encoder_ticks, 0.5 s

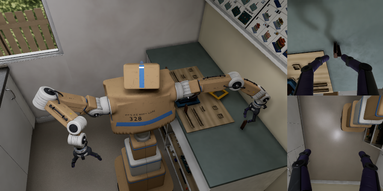R joints -8 133 17 136 -60 32 65, 255 -381 269, 0 0 -100, 0 100 0, 126, tips 0 -74 146, 0 74 147. L joints -35 109 -46 53 -11 59 -90, 140 758 115, -1 -12 -99, 100 -8 0, 31, tips 0 24 146, 0 -24 146. Torso joints 583. Base. Camera 880 -221 1390, -67 18 -72, 26 96 -1
1957,3557,2246,3595,1366,2407,2783,126,0,-74,146,0,74,147,1651,3292,1527,2649,1920,2722,1024,31,0,24,146,0,-24,146,583,0,0,2048

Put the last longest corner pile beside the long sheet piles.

1958,3556,2246,3595,1366,2407,2783,126,0,-74,146,0,74,147,1507,3263,1644,2598,1952,2723,1052,31,0,24,146,0,-24,146,583,0,0,2048
